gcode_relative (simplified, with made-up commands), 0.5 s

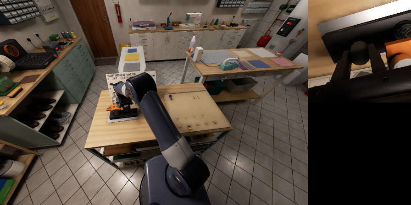R 561 287 90, -1 -1 -100, -3 100 -1, 32. Base. Head -8 49. Camera 19 143 754, 65 -10 -75, -15 -99 0

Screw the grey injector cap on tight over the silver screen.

G91 G1 X-0.7 Y0.2 Z-7.8 A0.0 B0.0 C0.0 S22.5
